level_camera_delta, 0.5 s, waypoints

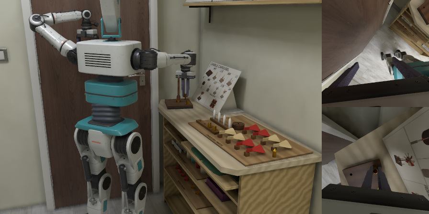R 165 580 2224, 1 100 2, 94 0 -34, 17. L -472 294 2156, 0 100 0, 89 0 -46, 128. Base. Camera 1492, 0 29 96, 100 1 0

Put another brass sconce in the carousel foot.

R500506500500500500483 L500500500
